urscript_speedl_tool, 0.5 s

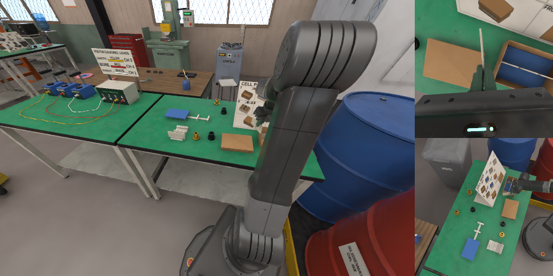R 282 461 607, -8 95 30, 98 2 20, 2. Base. Camera 602, 0 68 73, 100 0 0

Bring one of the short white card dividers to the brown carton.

speedl(in_tool([-0.086, 0.217, -0.007, -0.21, 0.01, 0.58]), a=5)
rq_move(255)
set_base([0.000, 0.000, 0.000])
